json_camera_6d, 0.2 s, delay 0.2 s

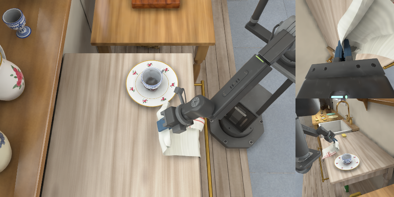R 50 96 960, -63 40 67, 76 15 63, 3. Camera 1039, -2 -40 -92
{"arm": {"position": [0.050, 0.096, 0.960], "rotation": [-0.156, -0.903, 0.400, 0.762, 0.148, 0.630], "gripper": 0.003}}

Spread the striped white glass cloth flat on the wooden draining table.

{"arm": {"position": [0.024, 0.107, 0.984], "rotation": [-0.097, -0.909, 0.405, 0.746, 0.203, 0.634], "gripper": 0.000}}
